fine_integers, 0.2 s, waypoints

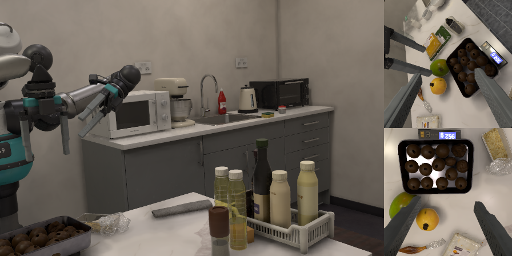R 398 43 275, 0 0 -100, 0 100 0, 80. L 312 175 319, 20 -81 -55, -74 24 -63, 80. Camera 1404 -276 470, -79 60 -15, 61 79 -5
39812,4347,27497,-1,31411,22,8000,31245,17539,31928,11955,-22881,13500,8000

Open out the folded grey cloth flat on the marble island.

39815,4352,27467,3,31416,20,8000,35338,17446,35166,15163,-16701,15761,8000
